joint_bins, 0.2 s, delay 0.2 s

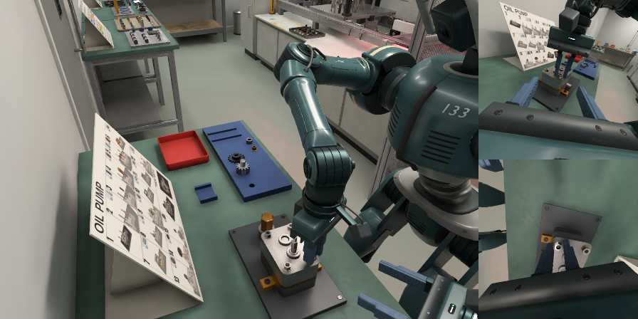R joints 109 -6 -108 74 -66 76 139, 441 102 107, 1 1 -100, 91 42 1, 19. L joints 61 92 -86 123 8 32 -120, 395 220 138, 45 -88 -13, -89 -45 -1, 75. Torso joints 369. Base. Camera 725 447 631, -29 -76 -57, -93 37 -2

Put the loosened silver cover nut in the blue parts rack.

128 129 128 129 128 127 130 15 128 128 128 128 128 128 128 174 128 128 128 128
